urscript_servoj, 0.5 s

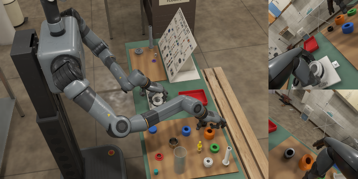R joints 32 34 -34 73 27 -53 33, 695 -267 78, 0 0 -100, 100 -1 0, 96, tips 17 -13 122, 29 106 124, 6 107 124, -13 40 67. L joints 22 21 -65 100 -8 -81 80, 479 -10 48, 0 1 -100, -99 -11 0, 51, tips 17 -14 124, 27 -81 125, 6 -81 124, -13 -41 62. Torso joints 777. Base. Camera 282 -1166 1310, 4 71 -70, 99 -14 -8
servoj([0.5518, 0.6013, -0.5948, 1.2826, 0.4631, -0.9217, 0.5778]) # right
rq_move(0) # right
set_thumb([0.017, -0.013, 0.122]) # right
set_index([0.029, 0.106, 0.124]) # right
set_middle([0.006, 0.107, 0.124]) # right
set_ring([-0.013, 0.040, 0.067]) # right
servoj([0.3865, 0.3655, -1.1416, 1.7436, -0.1417, -1.4193, 1.3914]) # left
rq_move(120) # left
set_thumb([0.017, -0.014, 0.124]) # left
set_index([0.027, -0.081, 0.125]) # left
set_middle([0.006, -0.081, 0.124]) # left
set_ring([-0.013, -0.041, 0.062]) # left
set_torso([0.777])
set_base([0.000, 0.000, 0.0000])

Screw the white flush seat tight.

servoj([0.5519, 0.6014, -0.5945, 1.2802, 0.4647, -0.9194, 0.5763]) # right
servoj([0.6310, 0.7201, -1.2831, 1.8633, 0.4626, -0.7861, 0.5900]) # left
rq_move(159) # left
set_thumb([0.018, -0.032, 0.121]) # left
set_index([0.026, -0.071, 0.124]) # left
set_middle([0.006, -0.071, 0.122]) # left
set_ring([-0.013, -0.042, 0.057]) # left
set_base([0.000, 0.000, -0.0004])
